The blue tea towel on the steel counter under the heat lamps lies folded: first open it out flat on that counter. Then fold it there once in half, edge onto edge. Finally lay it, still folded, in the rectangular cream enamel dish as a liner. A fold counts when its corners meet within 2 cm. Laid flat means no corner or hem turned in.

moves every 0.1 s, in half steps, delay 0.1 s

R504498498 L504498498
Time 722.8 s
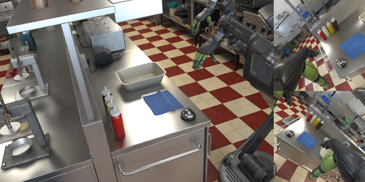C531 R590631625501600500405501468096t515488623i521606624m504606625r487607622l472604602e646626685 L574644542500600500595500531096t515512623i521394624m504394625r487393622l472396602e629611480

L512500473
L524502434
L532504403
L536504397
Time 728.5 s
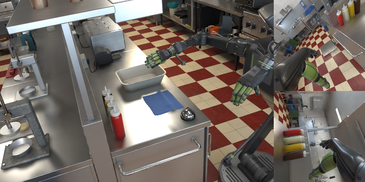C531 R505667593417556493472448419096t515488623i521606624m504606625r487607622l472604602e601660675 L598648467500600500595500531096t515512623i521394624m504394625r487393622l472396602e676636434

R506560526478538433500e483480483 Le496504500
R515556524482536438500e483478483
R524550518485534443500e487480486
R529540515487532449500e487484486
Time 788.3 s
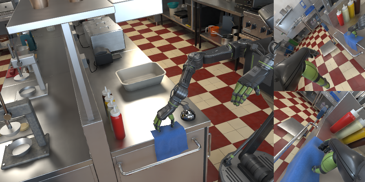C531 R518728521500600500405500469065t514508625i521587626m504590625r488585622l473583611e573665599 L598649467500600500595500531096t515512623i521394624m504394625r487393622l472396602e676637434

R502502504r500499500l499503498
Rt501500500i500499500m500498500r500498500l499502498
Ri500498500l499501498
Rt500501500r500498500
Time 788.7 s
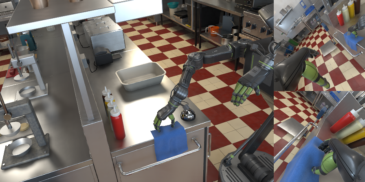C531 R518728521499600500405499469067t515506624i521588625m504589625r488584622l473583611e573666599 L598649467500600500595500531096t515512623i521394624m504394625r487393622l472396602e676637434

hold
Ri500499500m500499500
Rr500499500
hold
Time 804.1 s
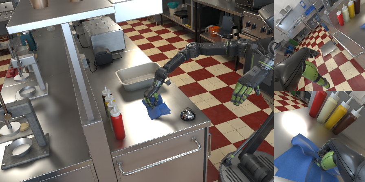C531 R501728575502599488409497459000t517532623i521548625m504545623r488543620l473549610e578667643 L598648467500600500595500531096t515512623i521394624m504394625r487393622l472396602e675637434

R503470503
R501458502m501491495
R503454501
R503452501
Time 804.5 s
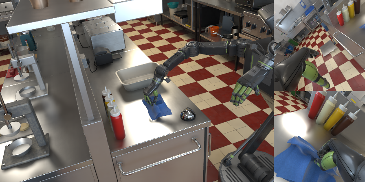C531 R501722576503599488409497459000t517532624i521548625m504545623r488543620l473549610e578665644 L598649467500600500595500531096t515512623i521394624m504394625r487393622l472396602e676637434

R504456500e497476499
R503472501
hold
hold
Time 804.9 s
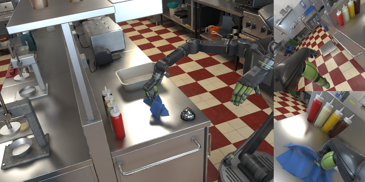C531 R501715576502599488409497459000t517532624i521548625m504545623r488543620l473549610e578660645 L598648467500600500595500531096t515512623i521394624m504394625r487393622l472396602e676637434

R502498499
hold
hold
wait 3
R503510501
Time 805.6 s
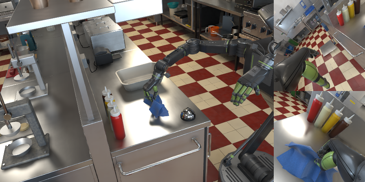C531 R501715576502599488409497459000t517532624i521548625m504545623r488543620l473549610e578660645 L598648467500600500595500531096t515512623i521394624m504394625r487393622l472396602e676637434

R503524501
R501530502498500501500
R501528502
R503526501
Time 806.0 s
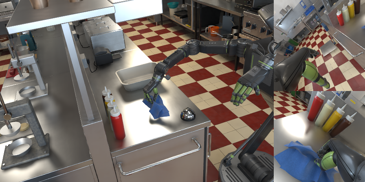C531 R501719576502599487409497459000t517532624i521548625m504545623r488543620l473549610e578663644 L598649467500600500595500531096t515512623i521394624m504394625r487393622l472396602e676637434

R503524501501500502500
R503522501
R503518501
R503516501
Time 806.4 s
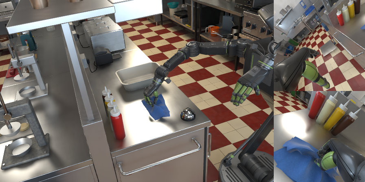C531 R501725576502599488409496459000t517532624i521548625m504545623r488543620l473549610e578665644 L598649467500600500595500531096t515512623i521394624m504394625r487393622l472396602e676637434

R503514501
R501508502
hold
hold
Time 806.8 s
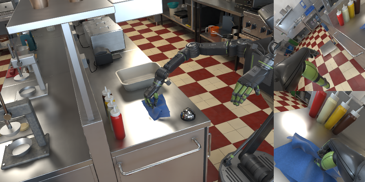C531 R501728576501599487409496459000t517532624i521548625m504545623r488542619l473549610e578667644 L598648467500600500595500531096t515512623i521394624m504394625r487393622l472396602e676637434

hold
Rt503539481i497477488m502492496r500501500l499501500
R503504503t501523493i499494498m500508503r498513505l497509502
Rt498486504i501530505m499536507r497542507l494535501
Rt498462501i500550502m498556503r499559502l498547496
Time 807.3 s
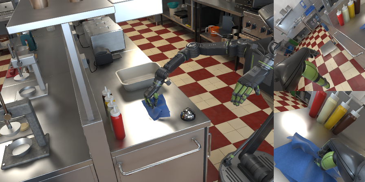C531 R501728576501599487409496459000t517532624i521549625m503546624r488545621l471551610e578667644 L598649467500600500595500531096t515512623i521394624m504394625r487393622l472396602e676637434

Rt499455499i500554497m500554500r499553498l502537494
Rt499467495i499533494m504540494r504535492l503519493
Rt499479494i500514496m505526492r502511496l503510495
Rt499486495i500503499m504514495r501501500l502507496
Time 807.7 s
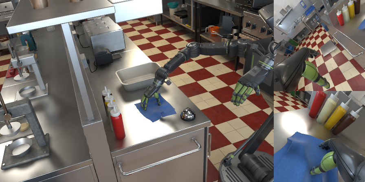C531 R501727575501599487409496459086t516498626i521599626m502600627r486603623l469596607e578667643 L599648467500600500595500531096t515512623i521394624m504394625r487393622l472396602e675637434

R503502503t499491497m499498501r499497501
Rm498490504
Rt500499499l500502499
Rt500502501m499495502r500499500
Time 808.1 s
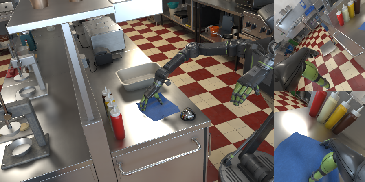C531 R501728576502599488409497459096t515481620i521606624m505612624r487607621l472602604e578667643 L598649467500600500595500531096t515512623i521394624m504394625r487393622l472396602e676637434

Rt500504502m499496501
Rt500506503m499496501
Rt500506502
Rt500506502m500496501
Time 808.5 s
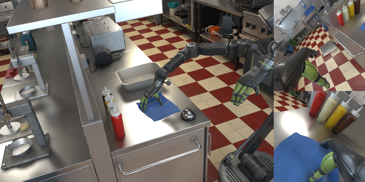C531 R501728576501599487409496459096t515483621i521606624m504608625r487606621l472604602e578667644 L598648467500600500595500531096t515512623i521394624m504394625r487393622l472396602e676637434

Rt500506502
Rt500506502
hold
hold
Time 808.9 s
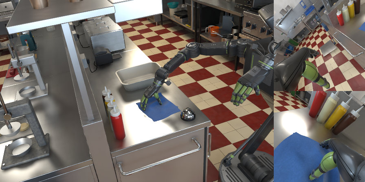C531 R501728576501599487409496459096t515487623i521606624m504606625r487606621l472604602e578667644 L598648467500600500595500531096t515512623i521394624m504394625r487393622l472396602e676637434

hold
hold
Rt500503501
Rm500499500
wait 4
Rt500502500
hold
hold
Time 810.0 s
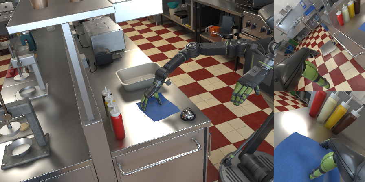C531 R501728576502599488409497459096t515488623i521606624m504606625r487606621l472604602e578667644 L598649467500600500595500531096t515512623i521394624m504394625r487393622l472396602e675637434

Rm500500501
hold
hold
Rt500503501
Rm500500499
Rt500504501
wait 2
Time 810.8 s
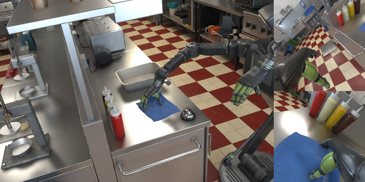C531 R501728576502599488409496459096t515489623i521606624m504606625r487606621l472604602e578667644 L598649467500600500595500531096t515512623i521394624m504394625r487393622l472396602e675637434

Rt500503500
hold
hold
Rm500499501
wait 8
Rt500502501
hold
hold
hold
hold
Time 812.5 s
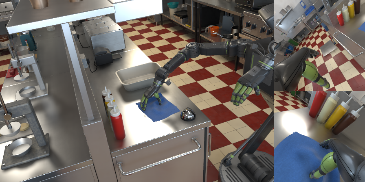C531 R501728576502599488409496459096t516491623i521606624m504606626r487606621l472604602e578667644 L598649467500600500595500531096t515512623i521394624m504394625r487393622l472396602e675637434

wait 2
R503478501t500501500
R503452503m500500499
R504436509t500498500
R509434520503502501500t500496500m500501500e506468517
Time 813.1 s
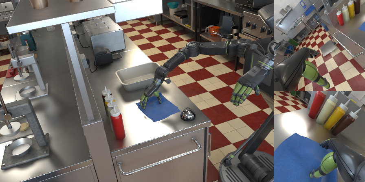C531 R501724576502599488409497459096t516492623i521606624m504606626r487606621l472604602e578665644 L598649467500600500595500531096t515512623i521394624m504394625r487393622l472396602e676637434

R512434534505506502500e510464526
R515434546509508500500e515462528
R518436553511508499500
R519436555509508500500
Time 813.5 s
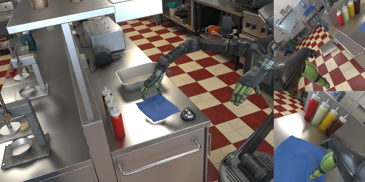C531 R503710583500600492407497463096t515488623i521606624m504607625r487606621l472604602e581657650 L598649467500600500595500531096t515512623i521394624m504394625r487393622l472396602e676637434

R517434556509508500500
R517440552509508500500
R513462532506506499500
R505484511
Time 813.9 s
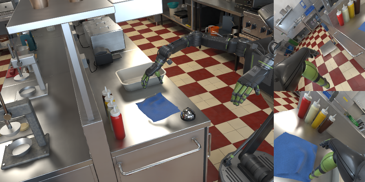C531 R506697595499600498405499468096t516488623i521606624m504607625r487606621l472604602e586652657 L598648467500600500595500531096t515512623i521394624m504394625r487393622l472396602e676637434

hold
hold
hold
R503498501
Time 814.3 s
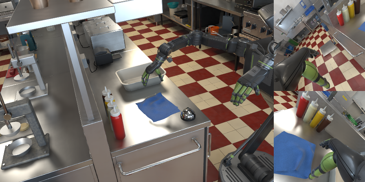C531 R507695596500600500405500469096t516488623i521606624m504607625r487606621l472604602e586651658 L598649467500600500595500531096t515512623i521394624m504394625r487393622l472396602e676637434

R494514507500496500500t499511501i500489501m500488500r500488500l500491505
R478542515500490500500t500510503i500495502m500497501r500494500l500496502
R465562520501486502500t500506501i500496501m500498500r500496500
R462568522501484502500t500503500i500497500m500496500r500497500l500498501
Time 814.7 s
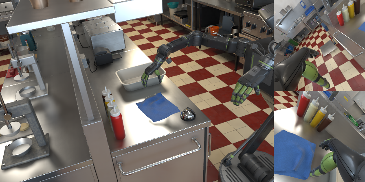C531 R504699598500600500406500466088t515496625i521599626m504600626r487598621l472599605e585653657 L599648467500600500595500531096t515512623i521394624m504394625r487393622l472396602e676637434

R464566521499484503500t500500499i500497499m500497499l500498501
R465566520499484503500i500498498m500496499l500499501
R474556516499488503500t500500499i500502498m500497500l500498501e489522481
R488544508i500501499m500499500e488516484
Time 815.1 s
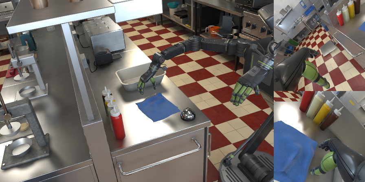C531 R496714602499600500411499455084t515497625i521595626m504598625r488596621l472598606e583661654 L598649467500600500595500531096t515512623i521394624m504394625r487393622l472396602e676637434

R499530498t500518501i500493501m500495500
R506524495t500501500i500499500m500499500
R507518492500500500500t500510501i500494501m500496500
R510514489t500492499i500503499m500501500
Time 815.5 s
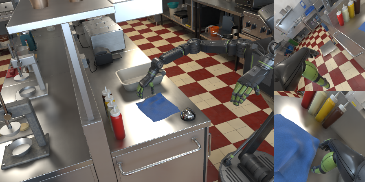C531 R494722602498600499412498453070t515507625i521591626m504594625r488595621l472596607e582664652 L598648467500600500595500531096t515512623i521394624m504394625r487393622l472396602e676637434

R508512485
R508512485
R509512487
R508512490
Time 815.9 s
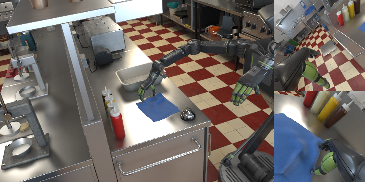C531 R496726600499600499412499453079t515500625i521594625m504594625r488595621l472596607e582665651 L598648467500600500595500531096t515512623i521394624m504394625r487393622l472396602e676637434

R507510492
hold
hold
hold
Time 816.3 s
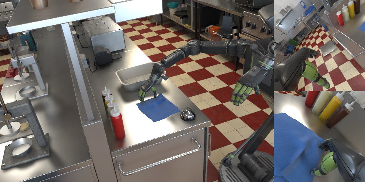C531 R497728598499600499412499453080t515499624i521594625m504595625r488595621l472596607e582666651 L598648467500600500595500531096t515512623i521394624m504394625r487393622l472396602e675637434

hold
R492500497500508500500
R480500496500518500500
R475500494500522500500t501501500
R473500495501520502500
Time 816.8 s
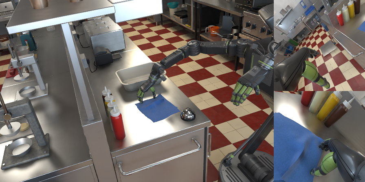C531 R494728597499600499408499460081t515498624i521594625m504594625r488595621l472596607e580666649 L598648467500600500595500531096t515512623i521394624m504394625r487393622l472396602e675637434

R474500497501520502500
R477500498500520500500t500502500
R486500498
hold
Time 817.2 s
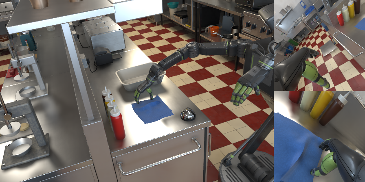C531 R489728596499600499404499473080t515499624i521594625m504594625r488595621l472596607e577666642 L598649467500600500595500531096t515512623i521394624m504394625r487393622l472396602e675637434

R501500502501502502500
hold
Rm499500500
hold
